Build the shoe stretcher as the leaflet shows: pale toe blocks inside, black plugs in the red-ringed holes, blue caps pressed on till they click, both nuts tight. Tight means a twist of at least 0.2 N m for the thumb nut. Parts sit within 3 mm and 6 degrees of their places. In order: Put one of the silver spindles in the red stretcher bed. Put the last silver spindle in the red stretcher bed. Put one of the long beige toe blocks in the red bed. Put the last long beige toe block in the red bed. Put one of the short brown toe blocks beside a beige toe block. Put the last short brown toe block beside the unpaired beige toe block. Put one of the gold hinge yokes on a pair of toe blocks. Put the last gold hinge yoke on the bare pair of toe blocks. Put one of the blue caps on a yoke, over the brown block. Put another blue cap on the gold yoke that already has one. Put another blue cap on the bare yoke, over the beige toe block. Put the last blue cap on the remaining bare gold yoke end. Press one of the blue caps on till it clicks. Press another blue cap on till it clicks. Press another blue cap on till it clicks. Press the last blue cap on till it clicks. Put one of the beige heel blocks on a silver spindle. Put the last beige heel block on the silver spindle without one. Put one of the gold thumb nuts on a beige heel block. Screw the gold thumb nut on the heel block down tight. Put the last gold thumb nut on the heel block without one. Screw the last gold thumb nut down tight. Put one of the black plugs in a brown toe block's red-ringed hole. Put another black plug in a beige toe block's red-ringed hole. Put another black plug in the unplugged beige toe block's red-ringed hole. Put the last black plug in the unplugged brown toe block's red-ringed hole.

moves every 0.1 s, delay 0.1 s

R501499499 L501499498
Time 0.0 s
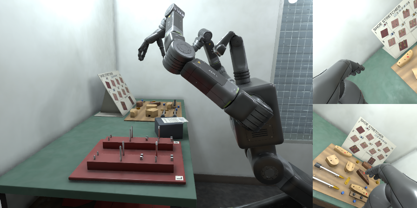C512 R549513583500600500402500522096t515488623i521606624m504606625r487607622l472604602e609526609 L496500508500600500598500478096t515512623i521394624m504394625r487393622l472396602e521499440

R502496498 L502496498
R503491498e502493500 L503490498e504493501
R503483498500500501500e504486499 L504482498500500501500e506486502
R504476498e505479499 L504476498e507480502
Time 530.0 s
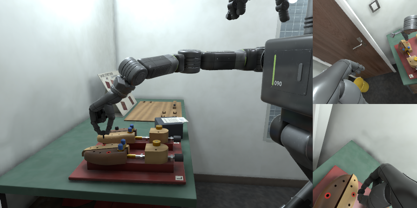C512 R456560410501600501400501506003t515533625i516558626m506544566r490542559l479541553e535502468 L551479354500600500597500526096t515512623i521394624m504394625r487393622l472396602e609466299

R500506502t501506499i501494499
Rm500500501r500500501l500499501
Rr500499501
Rm500500502
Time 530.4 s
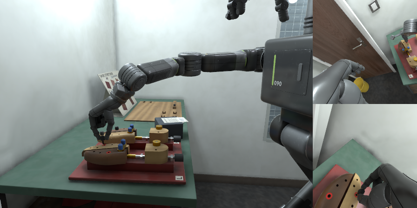C512 R456563410500600500400500506003t515533625i516559626m506544566r490542559l479541554e535505466 L551479355500600500597500526096t515512623i521394624m504394625r487393622l472396602e608465299

hold
hold
R503499502499500501500
R504499503
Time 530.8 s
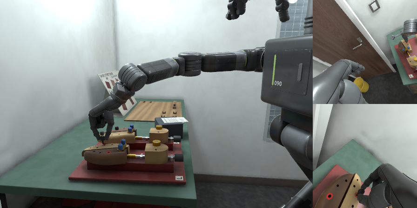C512 R456563410500600500400500506003t515533625i516559626m506544568r490541560l478540554e535505466 L551479355500600500597500526096t515512623i521394624m504394625r487393622l472396602e609466299

R503500503
R502501502500500501500
R501502500
R501502500
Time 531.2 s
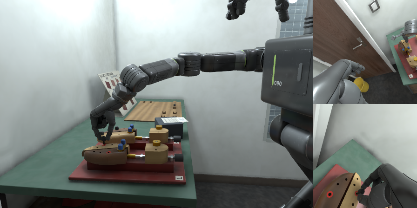C512 R457564410498600500400498506003t515533625i516559626m506544568r490541560l478540554e535505468 L551479355500600500597500526096t515512623i521394624m504394625r487393622l472396602e608466299

R501502501
R501502502
R501503502
R501504501
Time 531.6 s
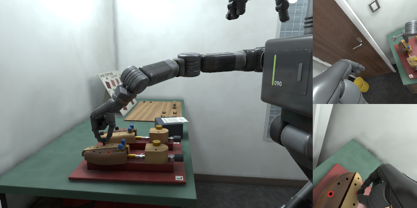C512 R457565410498600500400498506003t515533625i516559626m506544568r490541560l478540554e535506468 L551479355500600500597500526096t515512623i521394624m504394625r487393622l472396602e609466299

R501504501
R501503501
R501502501
R501502501
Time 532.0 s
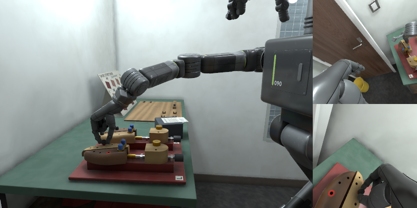C512 R457567410498600500400498506003t515533625i516559626m506544568r490541560l478540554e535507468 L551479355500600500597500526096t515512623i521394624m504394625r487393622l472396602e608466299

Re500498498
R501501501
R501499501
hold
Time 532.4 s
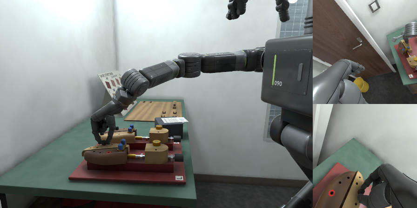C512 R457567410498600500400498506003t515533625i516559626m506544568r490541560l478540554e535506467 L551479355500600500597500526096t515512623i521394624m504394625r487393622l472396602e608466299

hold
hold
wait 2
Rt500504499i500496499
Rt500501500i500499500
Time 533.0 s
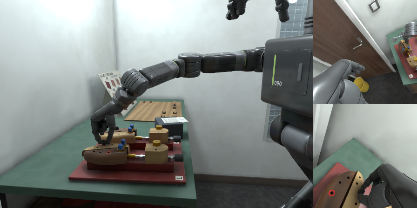C512 R457567410498600500400498506003t515533625i516559626m506544568r490541560l478540554e535506468 L551479355500600500597500526096t515512623i521394624m504394625r487393622l472396602e608466299

Rt500499500i500501500
Rt500498500i500501500
Rt500497500i500502500
Rt500496500
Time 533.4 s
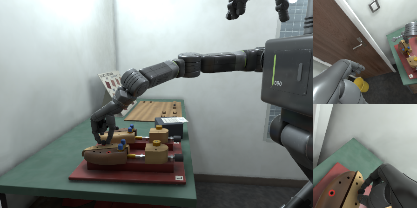C512 R457567410498600500400498506005t515533625i516561627m506544568r490541560l478540554e535506468 L551479355500600500597500526096t515512623i521394624m504394625r487393622l472396602e608466299

Rt500492500i499507499m500500502r500500502l500500501
Rt500491500r500499503l500500502
Rt500492500i499504499m500500502r500499505
Rt500494500m500500502r500499503l500500502
